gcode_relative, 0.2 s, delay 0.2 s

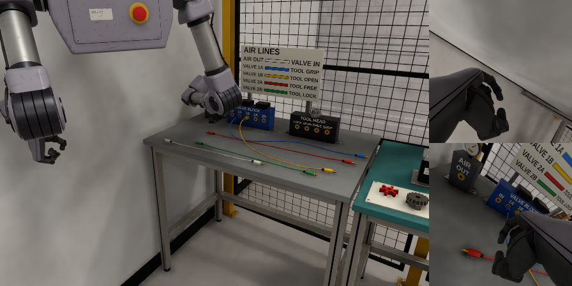R 343 -467 63, -1 0 -100, 30 -95 0, 5, tips 16 32 109, 22 61 110, 5 44 74, -11 40 66, -27 38 60. L 181 188 120, 28 -78 -56, -11 -60 79, 5, tips 16 -32 108, 22 -61 109, 5 -44 74, -11 -40 66, -27 -37 60. Base. Camera -916 149 559, 83 -40 -39, -44 -90 -2

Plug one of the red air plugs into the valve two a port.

T1 G91 G1 X2.0 Y1.0 Z-19.9
T2 G91 G1 X0.0 Y0.0 Z0.0 A0.0 B0.0 C0.0 S5.7
